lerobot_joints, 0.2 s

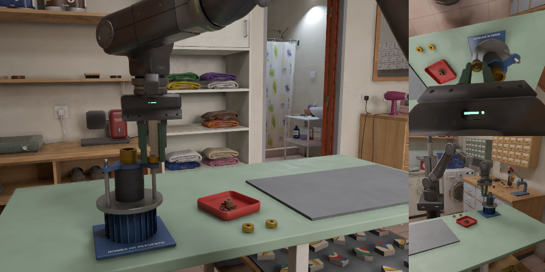R joints -53 46 52 -1 82 37, 495 460 175, 2 0 -100, -28 96 0, 24. Torso joints 430. Camera -165 350 318, 99 1 -16, 1 -100 -1
{"j1.pos": -52.6, "j2.pos": 45.9, "j3.pos": 51.6, "j4.pos": -0.6, "j5.pos": 81.7, "j6.pos": 36.7, "grip.pos": 21, "t1.pos": 430.0}

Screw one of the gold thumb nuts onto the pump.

{"j1.pos": -52.7, "j2.pos": 46.0, "j3.pos": 51.5, "j4.pos": -0.7, "j5.pos": 81.9, "j6.pos": 46.2, "grip.pos": 18, "t1.pos": 430.0}
